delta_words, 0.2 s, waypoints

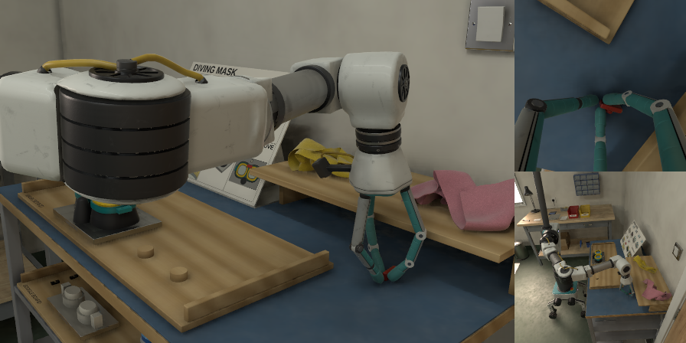R 192 365 714, 13 98 11, 76 -17 63, 9, tips 0 -10 199, 10 5 200, -10 6 200. Base. Camera 380, 0 28 96, 100 -1 0

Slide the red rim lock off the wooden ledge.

R right 0 close 6t500505500i499499499m501499499 B500500500
